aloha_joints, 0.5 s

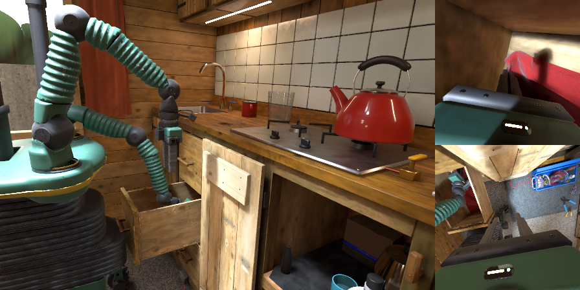R joints 27 9 21 122 -4 50 -9, 400 -241 810, 0 0 -100, 9 -100 0, 40. L joints -19 102 7 62 -144 38 70, 644 44 391, 76 7 -65, -65 -6 -76, 3. Torso joints 444. Base. Camera 164 -1095 1117, 43 87 -25, 90 -43 4
[-0.329, 1.773, 0.123, 1.080, -2.514, 0.670, 1.225, 0.03, 0.463, 0.159, 0.360, 2.123, -0.073, 0.871, -0.150, 0.37, 0.444, 0.000, 0.000, 0.000]

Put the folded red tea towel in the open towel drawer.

[-0.335, 1.791, 0.120, 1.045, -2.500, 0.660, 1.211, 0.16, 0.463, 0.160, 0.360, 2.122, -0.073, 0.871, -0.150, 0.37, 0.444, 0.000, 0.000, 0.000]
